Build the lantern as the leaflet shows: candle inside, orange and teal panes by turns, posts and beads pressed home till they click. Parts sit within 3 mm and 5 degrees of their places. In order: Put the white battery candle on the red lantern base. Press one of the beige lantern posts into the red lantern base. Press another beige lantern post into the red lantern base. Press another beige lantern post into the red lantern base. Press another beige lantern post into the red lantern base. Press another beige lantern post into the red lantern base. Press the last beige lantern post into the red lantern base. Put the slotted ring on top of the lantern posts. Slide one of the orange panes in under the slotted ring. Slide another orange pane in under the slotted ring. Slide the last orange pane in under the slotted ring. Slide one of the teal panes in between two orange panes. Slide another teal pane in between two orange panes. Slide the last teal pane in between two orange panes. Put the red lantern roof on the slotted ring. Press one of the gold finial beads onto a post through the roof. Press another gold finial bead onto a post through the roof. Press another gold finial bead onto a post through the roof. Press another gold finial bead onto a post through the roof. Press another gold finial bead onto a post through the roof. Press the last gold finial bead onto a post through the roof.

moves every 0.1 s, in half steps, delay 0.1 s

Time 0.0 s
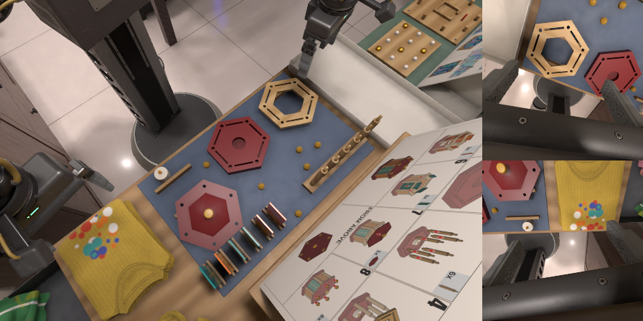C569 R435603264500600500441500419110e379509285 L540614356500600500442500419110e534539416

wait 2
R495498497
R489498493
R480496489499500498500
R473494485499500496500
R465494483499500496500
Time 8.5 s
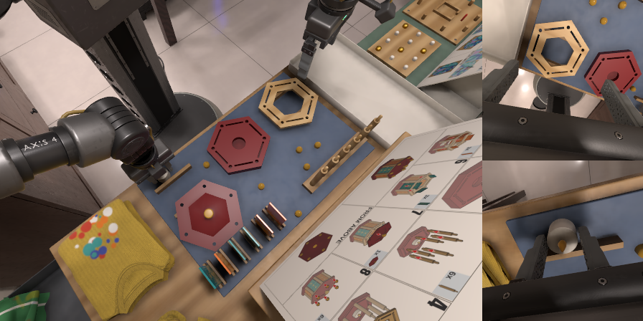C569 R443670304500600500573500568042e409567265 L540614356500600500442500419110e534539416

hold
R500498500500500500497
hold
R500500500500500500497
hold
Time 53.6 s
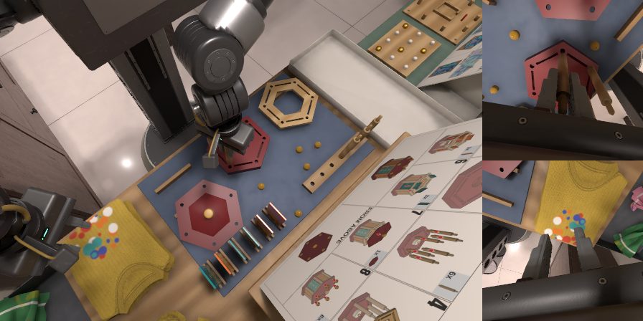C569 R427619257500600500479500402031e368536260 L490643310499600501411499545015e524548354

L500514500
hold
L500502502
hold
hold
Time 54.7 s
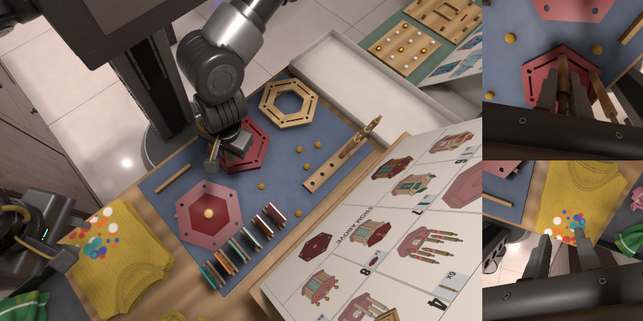C569 R427619258500600500479500402031e368536260 L490648310499600500411499545015e524551353

L500508500
L500510500
L500510500
L500510500
L500510502
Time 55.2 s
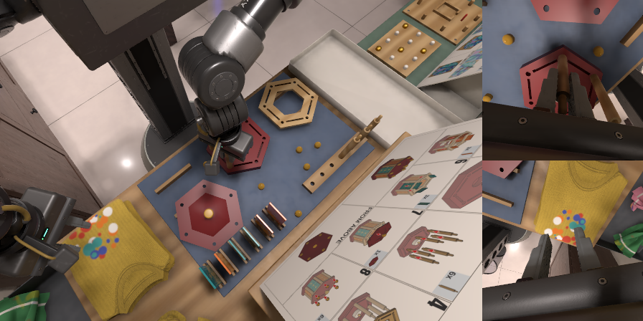C569 R427619258500600500479500402031e368536260 L490650310499600500411499545015e524553352

L500510502
L500510500
L500512500500500500500e495502497
L500514500
L500516500
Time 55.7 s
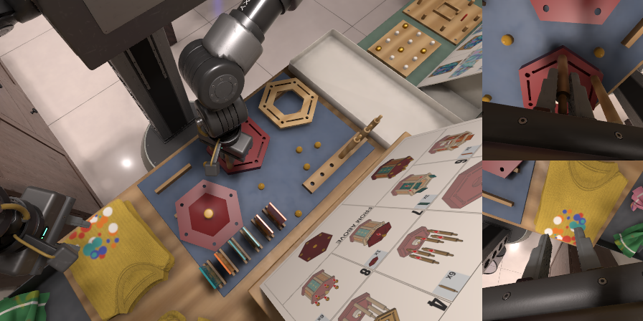C569 R427619258500600500479500402031e368536260 L490651310500600500411500545015e524552352

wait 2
L500512500
L500508500
L500504500
L500500502
L500498500
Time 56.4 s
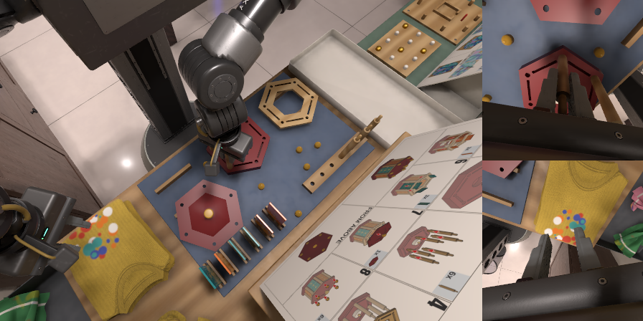C569 R427619258500600500479500402031e368536260 L490651310500600500411500545015e524552352

L500496500
hold
L500494502
hold
hold
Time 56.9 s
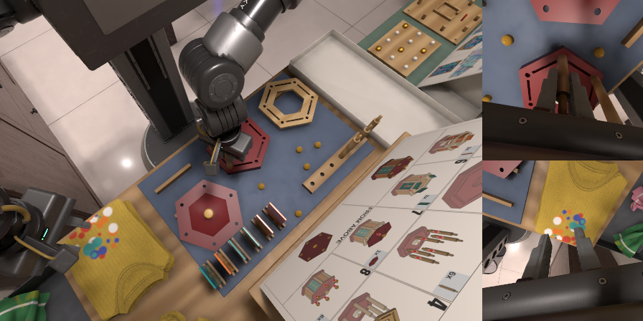C569 R427619257500600500479500402031e368536260 L490651310500600499411500545015e524552353

hold
L500500500
L500504500502500499514
hold
hold
hold
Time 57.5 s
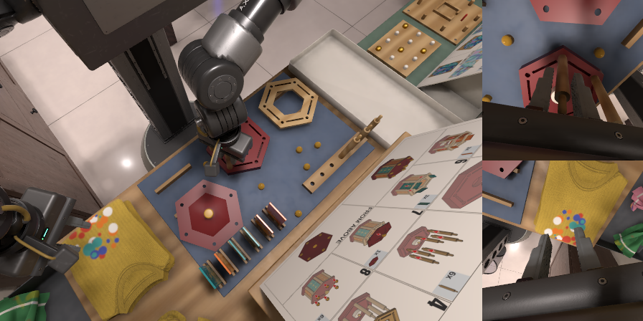C569 R427619257500600500479500402031e368536260 L490651310500600500411500545029e523552352

hold
hold
L500492502
L500480502
L500466500
L500452498
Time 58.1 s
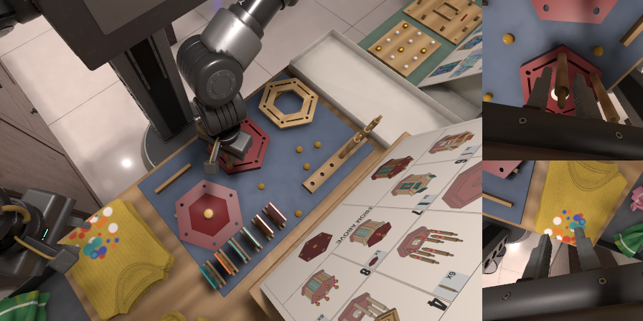C569 R427619257500600500479500402031e368536260 L490647310500600500411500545029e524550353

L500436498
L502424499
L508428502500496500500e501448523
L517440506500492500500
L538464513500482500500
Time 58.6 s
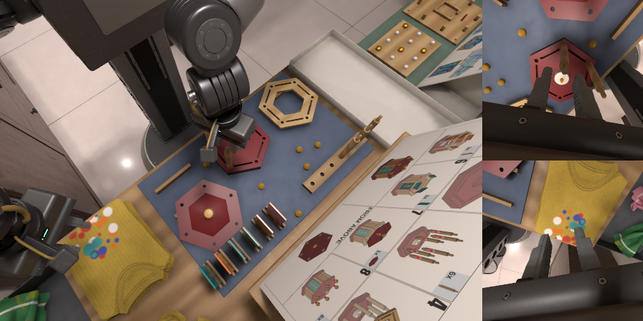C569 R427619258500600500479500402031e368537260 L491630310500600500410500543029e524538358

L560486516500470500500
L571498519501466502500
L573502520502466500500
L571502519500466500500e544500531
L568500518500466500500
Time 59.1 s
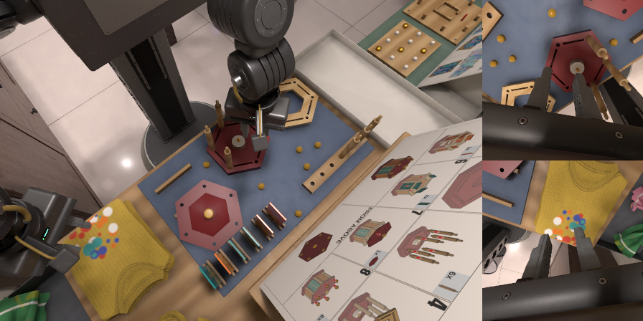C569 R427619257500600500479500402031e368536260 L509628315499600500401499514029e537538366

L568498516500466500500
L570500515500466500500
L572500515500466500500
L574498518500466498500
L571496519500464498500
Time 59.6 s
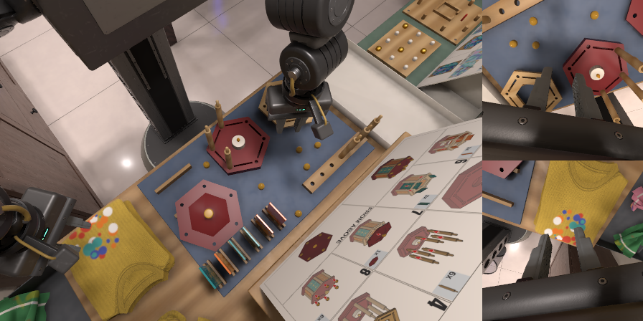C569 R427619258500600500479500402031e368536260 L528628319499600500402500482029e547539375

L569498521500464500500
L570500519500466500500e525504531
L569504514500466500500
L569504514500466500500
L570502515500466498500
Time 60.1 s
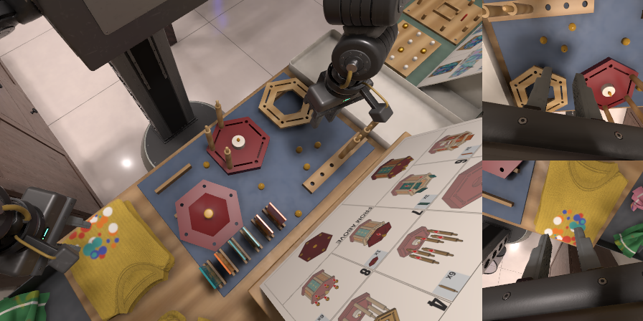C569 R427619258500600500479500402031e368537260 L545628323499600500411499454029e552541381

L570502515500466498500
L571502513500468500500
L565504493500478500500
L558508471500488500500
L544524463
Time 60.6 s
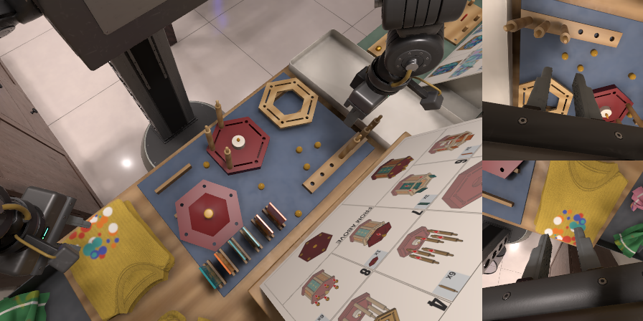C569 R427619258500600500479500402031e368536260 L565629324499600500427499432029e555546382

L528542468e482530463
L513560480499500498500
L503568495
L500566502
L502556500
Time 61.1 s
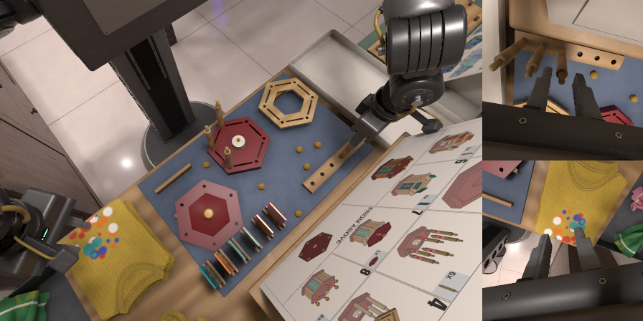C569 R427619258500600500479500402031e368536260 L569644319500600500427500432029e554556376

L500544500
L498534500
L498524500
L500514500
hold
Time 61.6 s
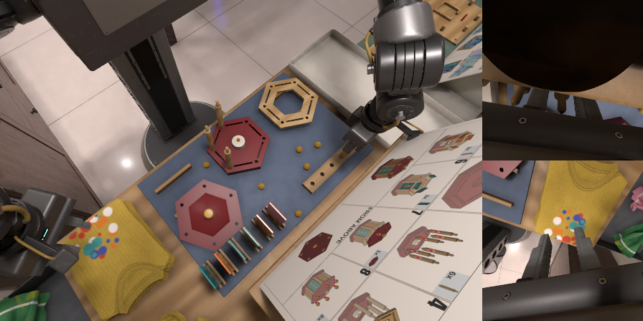C569 R427619258500600500479500402031e368536260 L569652319500600500427500432029e554562376

L500502500
hold
hold
L500500502500500500471
hold
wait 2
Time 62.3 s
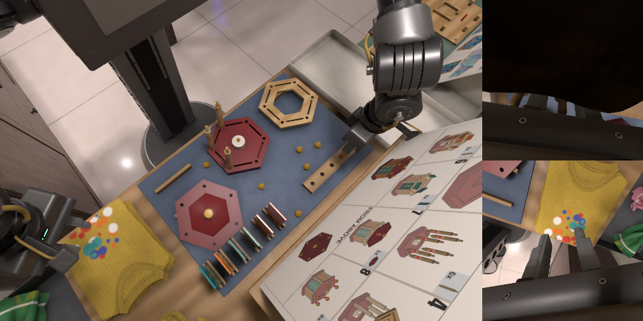C569 R427619258500600500479500402031e368536260 L569653319500600500427500432025e555562376

hold
hold
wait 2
L500492500
L499482498
L498466500
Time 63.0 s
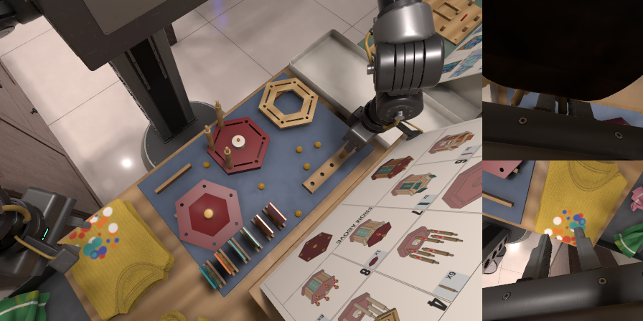C569 R427619258500600500479500402031e368536260 L569651319500600500427500432015e554561376

L498452501e495462503
L494442501
L485440501
L466450498
L443466497502502500500
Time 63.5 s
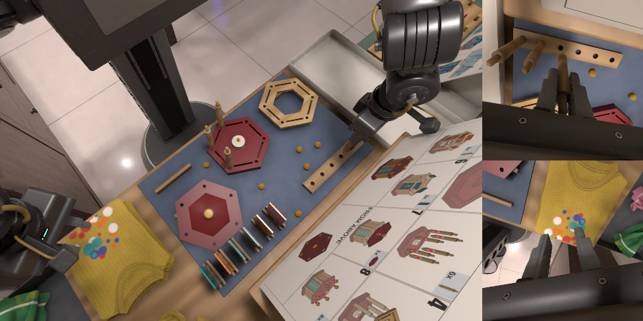C569 R427619258500600500479500402031e368536260 L565637319500600499427500432015e554551378

L433480494502508500500
L433490494500516500500
L437496495500526502500
L443500497500532502500
L445502497500534500500e486486490
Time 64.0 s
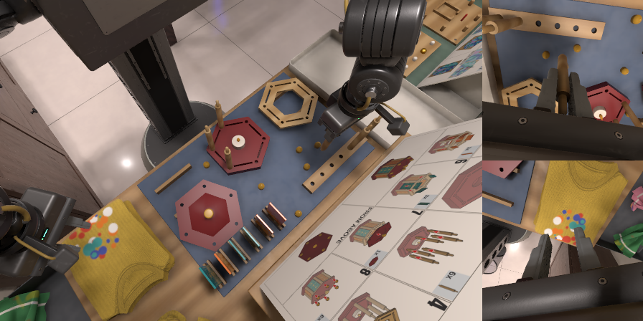C569 R427619258500600500479500402031e368536260 L548635318500600500416500446015e551548376

L445502497500534500500
L446500495500534500500
L448500496500532500500
L448500496500532500500
L448500496500534502500
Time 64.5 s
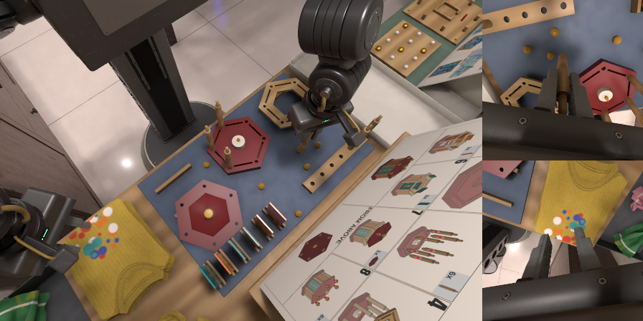C569 R427619258500600500479500402031e368537261 L533635316500600500403500474015e547545373

L448500496501534502500
L448500496502534500500
L446500495500534500500
L445500497500532500500
L447500498500532500500e474488481
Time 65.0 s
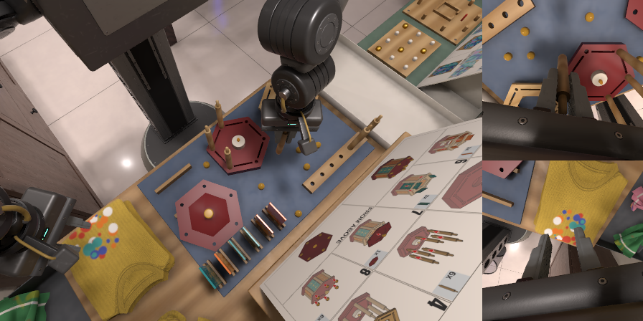C569 R427619257500600500479500402031e368537260 L519635315500600500400500506015e542544368

L450502496500532500500
L456508496500530502500
L464516495500524502500
L480528499500514500500
L490538500
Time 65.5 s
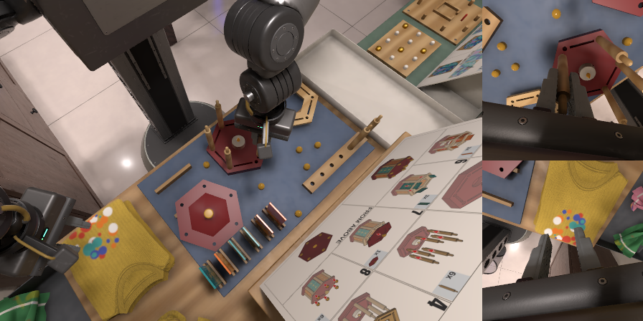C569 R427619258500600500479500402031e368536260 L509639314500600501404500529015e536544363

L498538500
L500530498
L500520500
L500512502
L501506502
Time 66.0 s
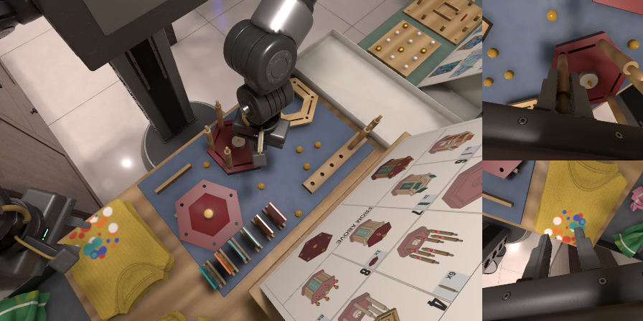C569 R427619257500600500479500402031e368536260 L508646314500600500404500529015e537549361

hold
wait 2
L500500500
L500502500
L500506500
L500508500
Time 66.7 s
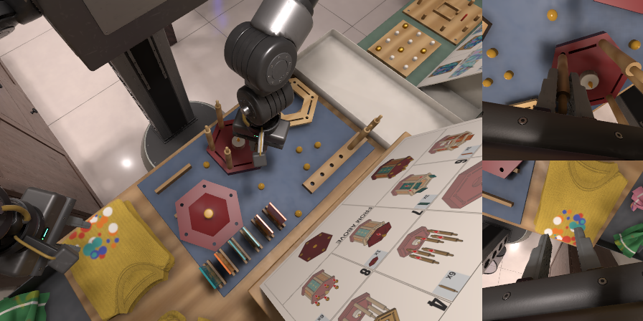C569 R427619258500600500479500402031e368536260 L508647314500600500404500529015e537550361

L500510500
L500510500
L500510500
L502510500
L502512500
